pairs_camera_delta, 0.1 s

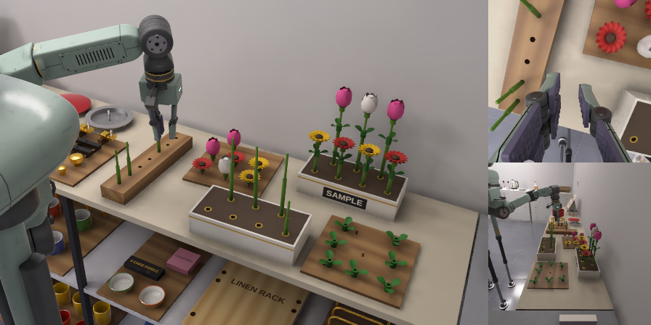R -186 -76 1252, -1 76 65, 99 12 -12, 20. Base. Camera 799, 4 -83 -55

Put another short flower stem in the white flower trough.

position x=-18 y=-25 z=+42 rotation rx=+0.5 ry=-0.1 rz=+0.2
